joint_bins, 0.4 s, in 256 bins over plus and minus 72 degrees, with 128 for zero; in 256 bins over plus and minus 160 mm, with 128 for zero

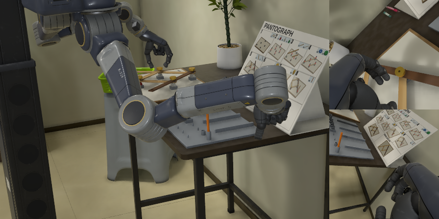R joints 87 59 -44 58 93 -109 -73, 359 -522 134, 6 30 -95, 70 67 26, 16, tips 18 25 107, 17 68 108, 6 43 74, -10 40 66, -22 39 60. L joints 80 68 -85 106 64 -64 10, 480 307 111, 0 0 -100, -97 26 0, 39, tips 15 -20 124, 23 -74 126, 7 -74 125, -10 -40 66, -21 -40 59. Torso joints 501. Base. Camera -366 -1539 629, 40 86 -33, 90 -44 -6

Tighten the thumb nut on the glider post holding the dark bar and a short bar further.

128 128 128 128 128 128 128 43 128 128 128 128 128 128 128 128 128 128 128 128 128 128 128 114 126 127 131 100 115 174 103 128 128 128 128 128 128 128 128 128 128 128 128 128 128 128 129 128 128 128
